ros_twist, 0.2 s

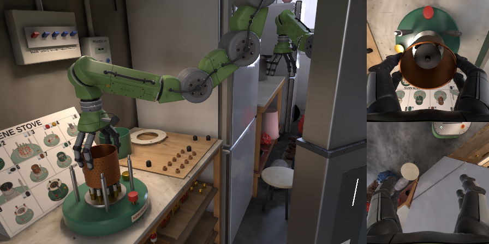R 466 -294 319, 0 0 -100, 0 100 0, 126, tips 18 -74 147, 18 74 147, -18 74 147, -18 -74 147. L 185 673 189, 0 0 -100, -62 78 0, 94, tips 19 55 147, 18 -54 147, -18 -54 147, -18 55 147. Base. Camera -591 726 542, 87 -37 -33, -41 -91 -4

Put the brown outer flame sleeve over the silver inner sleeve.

right_twist: {linear: {x: 0.000, y: 0.000, z: 0.000}, angular: {x: 0.00, y: 0.00, z: 0.00}}
right_gripper: {position: 0.126}
right_thumb: {thumb_x: 0.000, thumb_y: 0.000, thumb_z: 0.000}
right_index: {index_x: 0.000, index_y: 0.000, index_z: 0.000}
right_middle: {middle_x: 0.000, middle_y: 0.000, middle_z: 0.000}
right_ring: {ring_x: 0.000, ring_y: 0.000, ring_z: 0.000}
left_twist: {linear: {x: 0.000, y: -0.003, z: -0.016}, angular: {x: 0.00, y: 0.00, z: 0.00}}
left_gripper: {position: 0.079}
left_thumb: {thumb_x: 0.000, thumb_y: 0.000, thumb_z: 0.000}
left_index: {index_x: 0.000, index_y: 0.000, index_z: 0.000}
left_middle: {middle_x: 0.000, middle_y: 0.000, middle_z: 0.000}
left_ring: {ring_x: 0.005, ring_y: 0.000, ring_z: 0.000}
cmd_vel: {linear: {x: 0.000, y: 0.000}, angular: {z: 0.00}}
